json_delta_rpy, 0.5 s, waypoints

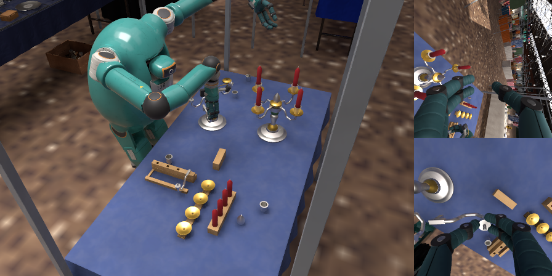R 403 -81 967, -1 -2 -100, 67 -74 1, 10, tips 0 -14 145, 12 11 146, -12 15 146. L 558 234 1276, 75 -52 -42, 20 -43 88, 30, tips 0 24 145, 12 -23 147, -12 -23 146. Base. Camera 872 -1184 1883, -31 69 -66, 92 39 -2

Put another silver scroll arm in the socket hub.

{"right": {"position": {"x": 21.7, "y": 101.7, "z": 25.0}, "rotation": {"roll": -0.2, "pitch": -0.2, "yaw": 14.1}, "grip": 0.00, "thumb": {"thumb_x": 0.0, "thumb_y": 22.8, "thumb_z": -12.6}, "index": {"index_x": 0.0, "index_y": -16.0, "index_z": -7.0}, "middle": {"middle_x": 0.0, "middle_y": -20.1, "middle_z": -8.1}}, "left": {"position": {"x": 0.7, "y": 0.5, "z": 0.6}, "rotation": {"roll": 0.3, "pitch": 0.0, "yaw": 0.5}, "thumb": {"thumb_x": 0.0, "thumb_y": 0.2, "thumb_z": 0.1}, "index": {"index_x": 0.0, "index_y": -0.4, "index_z": -0.7}, "middle": {"middle_x": 0.0, "middle_y": -0.3, "middle_z": 0.1}}, "base": {"forward": -0.2, "left": 0.4, "turn_left": 0.0}}
